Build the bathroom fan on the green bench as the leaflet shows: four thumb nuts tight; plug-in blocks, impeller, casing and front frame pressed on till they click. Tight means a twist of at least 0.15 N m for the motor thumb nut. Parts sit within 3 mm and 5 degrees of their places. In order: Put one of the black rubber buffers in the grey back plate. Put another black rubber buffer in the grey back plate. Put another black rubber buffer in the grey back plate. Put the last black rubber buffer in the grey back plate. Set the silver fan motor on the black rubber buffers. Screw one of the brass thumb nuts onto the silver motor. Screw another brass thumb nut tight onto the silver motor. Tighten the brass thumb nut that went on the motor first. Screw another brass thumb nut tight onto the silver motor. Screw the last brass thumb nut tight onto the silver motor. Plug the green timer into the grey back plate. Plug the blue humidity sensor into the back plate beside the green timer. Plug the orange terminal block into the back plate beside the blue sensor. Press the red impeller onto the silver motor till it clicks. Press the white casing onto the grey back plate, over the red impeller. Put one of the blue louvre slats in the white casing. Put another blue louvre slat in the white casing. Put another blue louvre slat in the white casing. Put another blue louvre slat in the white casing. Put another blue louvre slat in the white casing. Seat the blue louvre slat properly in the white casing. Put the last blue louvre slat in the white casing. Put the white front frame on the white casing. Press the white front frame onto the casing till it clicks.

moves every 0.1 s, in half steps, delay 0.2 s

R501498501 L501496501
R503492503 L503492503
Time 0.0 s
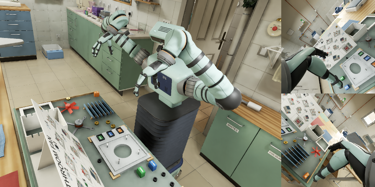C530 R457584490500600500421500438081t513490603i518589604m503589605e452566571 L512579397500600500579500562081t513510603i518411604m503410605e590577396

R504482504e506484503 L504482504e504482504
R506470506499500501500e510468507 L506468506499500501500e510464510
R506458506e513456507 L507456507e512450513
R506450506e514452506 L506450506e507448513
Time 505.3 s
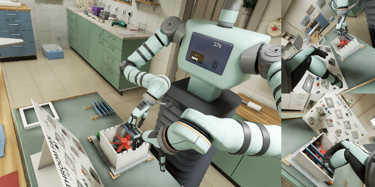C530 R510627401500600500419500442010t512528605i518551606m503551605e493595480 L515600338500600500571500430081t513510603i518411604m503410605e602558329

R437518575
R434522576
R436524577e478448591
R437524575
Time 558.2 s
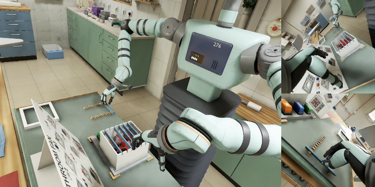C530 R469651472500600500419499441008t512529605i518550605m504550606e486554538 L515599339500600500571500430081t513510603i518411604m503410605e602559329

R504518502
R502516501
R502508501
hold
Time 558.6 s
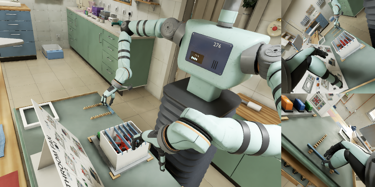C530 R470654472500600500419500442012t512527605i518552605m504552606e486556538 L515599339500600500571500430081t513510603i518411604m503410605e602559329

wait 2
Rt501506500i500495500m500494500
hold
Rt500506500i500494500m500494499
Rt500505500i500494500m500499499
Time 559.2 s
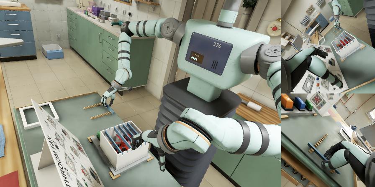C530 R470654472500600500419500442010t512528605i518551606m504551606e486557538 L515599339500600500571500430081t513510603i518411604m503410605e602559329

Rt500501499i500498499m500498499
Rt501505498i499496498m500496499
Rt501509496i499494497m500495498
Rt501511496i499493497
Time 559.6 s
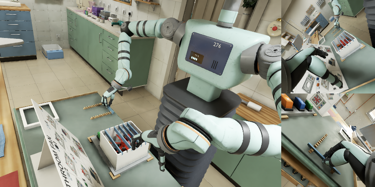C530 R470654472500600500419500442002t513532605i518546607m504547606e486557538 L515599339500600500571500430081t513510603i518411604m503410605e602559329

Ri499493497
R503490499m500495498
R504474495e493480497
R508460482
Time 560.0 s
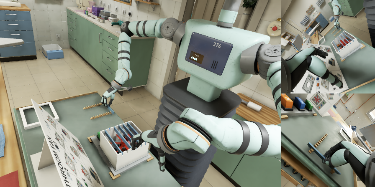C530 R470654472500600500419500442000t513534604i518546605m504546606e486557538 L515600339500600500571500430081t513510603i518411604m503410605e602559329

R512456462
R518456440
R521454422
R523452414
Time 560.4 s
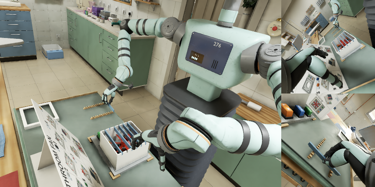C530 R471649469500600500419500442000t513534604i517546605m503546606e484554537 L515599339500600500571500430081t513510603i518411604m503410605e602558329

R523452412e473524447
R525452413e472524440
R525452413e474524434
R525452413e478526427
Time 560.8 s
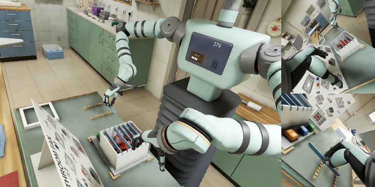C530 R475638450500600500419500442000t513534604i517546605m503546606e479558527 L515600339500600500571500430081t513510603i518411604m503410605e602559329

R525452413e478522420
R525452413
R523450412
R523452412499498502500
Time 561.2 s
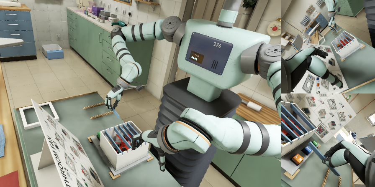C530 R480628430500600500419500442000t513534604i517546605m503546606e474563512 L515600339500600500571500430081t513510603i518411604m503410605e602559329

R525452413
R525454413e499496403
R525456413e503490403
R524476416
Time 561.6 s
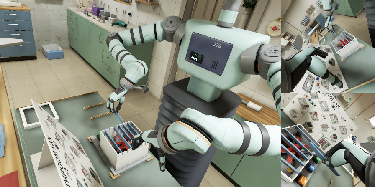C530 R485618411500600500419500441000t513534604i517546605m503546606e472566492 L515600338500600500571500430081t513510603i518411604m503410605e602559329

R523508423
R518536440
R509552469
R503554493
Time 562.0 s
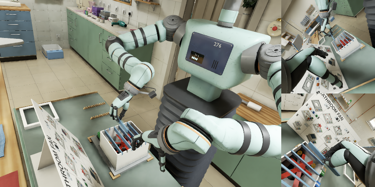C530 R490614392500600500419500441000t513534604i517546605m503545606e474567472 L515600338500600500571500430081t513510603i518411604m503410605e602558329

R501542503
R500526504
R500512504
R501506503
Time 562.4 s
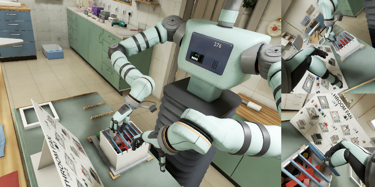C530 R492624387500600500419500441000t513534604i517546605m503545606e478573468 L515600338500600500571500430081t513510603i518411604m503410605e602558329

hold
hold
Rt500510496m500497498
hold
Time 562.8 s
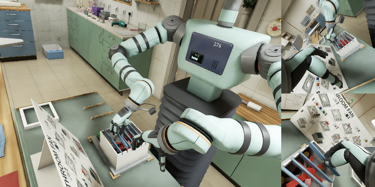C530 R491628387500600500419500441000t513534604i517546605m503545606e479574469 L515600338500600500571500430081t513510603i518411604m503410605e602558329

hold
hold
R500496504
hold
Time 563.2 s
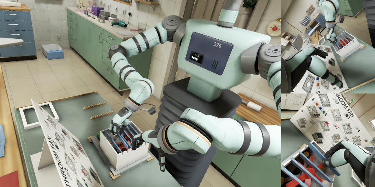C530 R491628387500600500419500441000t512534604i517546605m503546605e479574469 L515599338500600500571500430081t513510603i518411604m503410605e602558329

hold
R501498503
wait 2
R503498503498498504500
R503500503497498507500
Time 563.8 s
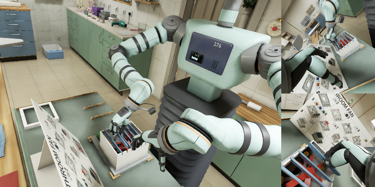C530 R491628388500600500419500441000t512534604i517546605m503546605e479574469 L515600338500600500571500430081t513510603i518411604m503410605e602558329

R503500503497498507500
R505502502495496507500
R504504502
R501506503499500502500
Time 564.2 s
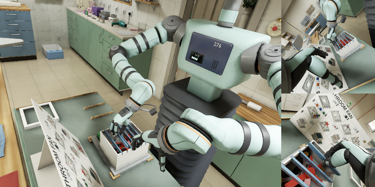C530 R492628388495600498420495440000t512534604i517546605m503546605e479575470 L515600338500600500571500430081t513510603i518411604m503410605e602558329

R501504503
R501502503
R501502503t500509497
hold
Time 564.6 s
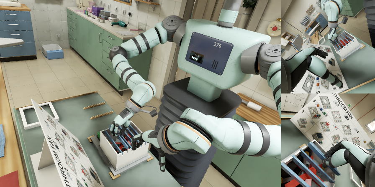C530 R492630388494600497421493439000t512534604i517546605m503546605e480576470 L515600338500600500571500430081t513510603i518411604m503410605e602558329

hold
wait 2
R502498501
R502500501e499496493
R502504501
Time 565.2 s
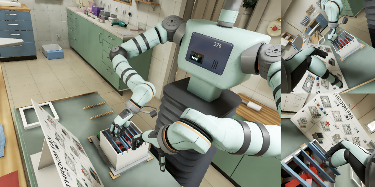C530 R492630388494600497421493439000t512534604i517546605m503546605e480576470 L515600338500600500571500430081t513510603i518411604m503410605e602558329

R501508503
R501508503
R501508503499500502500
R501506503498500505500
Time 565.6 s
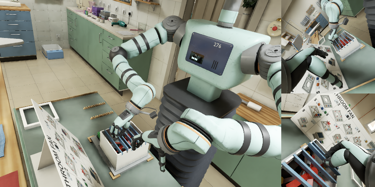C530 R492632387494600497421493439000t512534604i517546605m503546605e480576469 L515600338500600500571500430081t513510603i518411604m503410605e602559329

R503506503495500507500
R503504503495500507500
R503502503496500505500
R501502503498500504500
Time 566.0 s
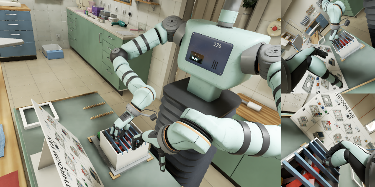C530 R492634388491599495421489440000t512534604i517546605m503546605e481578470 L515600338500600500571500430081t513510603i518411604m503410605e602559329

R501502503499500502500
hold
hold
Rt500506498i500495498m500498499
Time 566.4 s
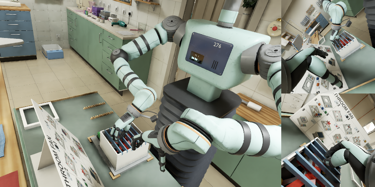C530 R492635387488599493421486440000t512534604i517546605m503546605e481579470 L515600338500600500571500430081t513510603i518411604m503410605e602559329

R501496503t500501500i500499500m500499500
R501492503t500499500i500501500m500501500
R501488503t500499500i500501500m500501500
R501484503t500498500i500502500m500502500
R501478503t500498500i500502500m500502500
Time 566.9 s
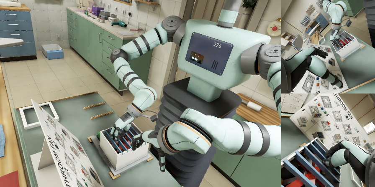C530 R492634388488599493421486440002t512532604i517547606m503547606e481579470 L515600338500600500571500430081t513510603i518411604m503410605e602559329

R501468503
R493460506t500498500m500502500e486478502
R471464522499500502500t501498500e477470523
R446474539m501501500e470468548
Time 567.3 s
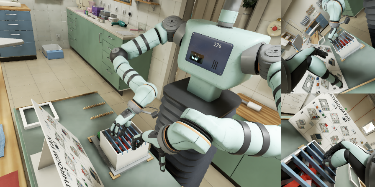C530 R492629388488599493421486440006t512530604i517549605m503549606e480578470 L515599338500600500571500430081t513510603i518411604m503410605e602559329

R429496552498502499500e472470564
R420514559498502499500e478474569
R416522561e483474569
R416524561e487474564
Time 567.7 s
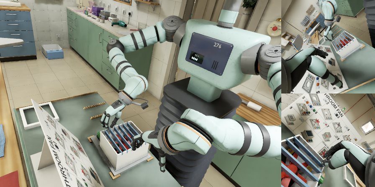C530 R479626396488599492421485441009t513529604i517549605m504550606e475571480 L515600338500600500571500430081t513510603i518411604m503410605e602559329

R417522560e493480560
R418522558499502502500e495476552
R418522558
R418522558
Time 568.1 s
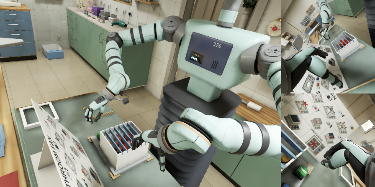C530 R460632409487599492421485441009t513529604i517549605m504550606e472566494 L515599339500600500571500430081t513510603i518411604m503410605e602559329

R420522559497500501500
R417522560
R418522558
R418522558e500492511
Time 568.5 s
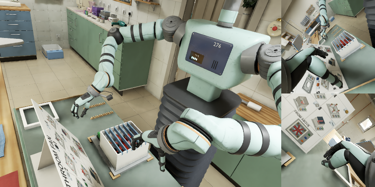C530 R442637422487599491421484441009t513529604i517549605m504550606e472562504 L515599339500600500571500430081t513510603i518411604m503410605e602559329

R420520559499502502500e498494504
R420520559
R420522559
R420522557497500501500
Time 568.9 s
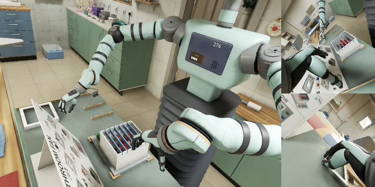C530 R423643435486599491420483442009t513529604i517549605m504550606e472560508 L515599339500600500571500430081t513510603i518411604m503410605e602559329

R427520553497502501500
R439516545
R457514529
R476514516
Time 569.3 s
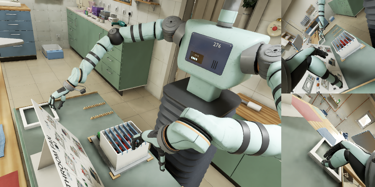C530 R406649447486599489420483443009t513529604i517549605m504550606e472562504 L515599339500600500571500430081t513510603i518411604m503410605e602559329

R492510508
R501506503
hold
hold
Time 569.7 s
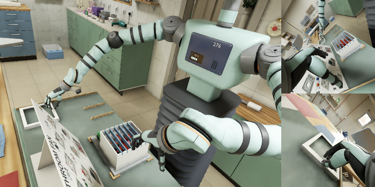C530 R401652450486598489420483443009t513529604i517549605m504550606e472565499 L515600339500600500571500430081t513510603i518411604m503410605e602559329

hold
R502496501
R502498501t500497500i500503500m500502500
R502506501t500492500i500509500m500508500
R503512499t500488500i500512500m500512500
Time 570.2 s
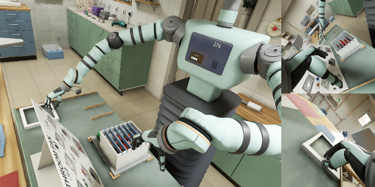C530 R400652450486598490420483443009t513529604i517549605m504550606e472566498 L515599339500600500571500430081t513510603i518411604m503410605e602559329

R503512499
R504510502
R504506500
hold
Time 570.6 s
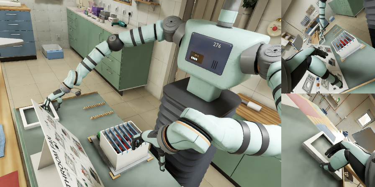C530 R400655450486598490420483443030t512518604i517560605m504561606e473568496 L515599339500600500571500430081t513510603i518411604m503410605e602559329

R502498501
hold
hold
hold
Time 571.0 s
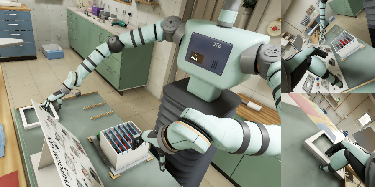C530 R400656450486598489420483443033t513516604i517562605m504563606e473570495 L515599339500600500571500430081t513510603i518411604m503410605e602559329

Rt500503501i500497500m500497500
Rt500508500i500491500m500491500
Rt500512500i500488500m500487500
Rt500506499i500496499m500498499
Rt502519494i500488496m500494497
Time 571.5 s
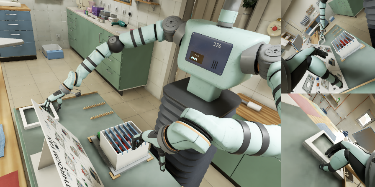C530 R400656450486598490420483443031t513517605i517560606m504561606e473570495 L515599339500600500571500430081t513510603i518411604m503410605e602559329

Rt504531485i499481491m500491495
Rt505538478i499475487m500486494
Rt505534479i500474486
Rt506534479
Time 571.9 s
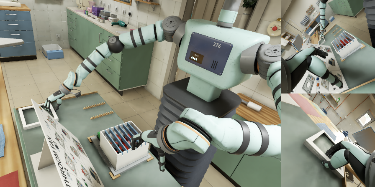C530 R400657450486598490420483443009t513530603i516551604m504552604e473570495 L515599339500600500571500430081t513510603i518411604m503410605e602559329

hold
hold
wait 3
R507494499
hold
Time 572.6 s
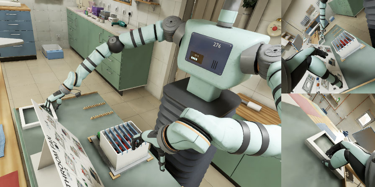C530 R400657450486598490420483443008t514531603i518551604m503551604e473570495 L515599339500600500571500430081t513510603i518411604m503410605e602559329

hold
Rt504533480m502487494
hold
R504492500
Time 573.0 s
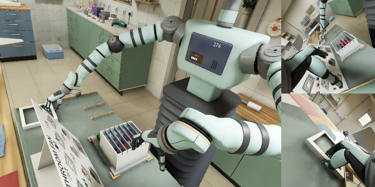C530 R400656450486598490420483443008t514531603i518551604m503551604e473570495 L515599339500600500571500430081t513510603i518411604m503410605e602559329

R504476500
R504458502499496502500
R510438502499492502500
R521426503499488502500
